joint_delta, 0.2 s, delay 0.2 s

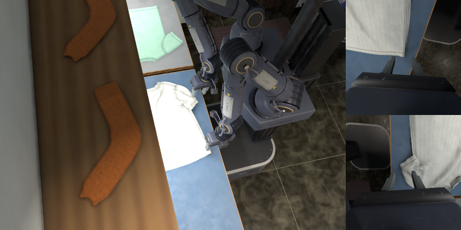R joints -2 62 36 130 -96 52 21, 303 -22 79, 14 2 -99, 98 12 14, 45. L joints -30 53 -49 138 -62 -19 -26, 317 239 66, 14 1 -99, -99 -8 -14, 45. Torso joints 578. Base. Camera 715 683 1450, -17 -41 -90, -96 27 7

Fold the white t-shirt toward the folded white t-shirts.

R502509492497487497505500 L502515500496510489494500 B500500500
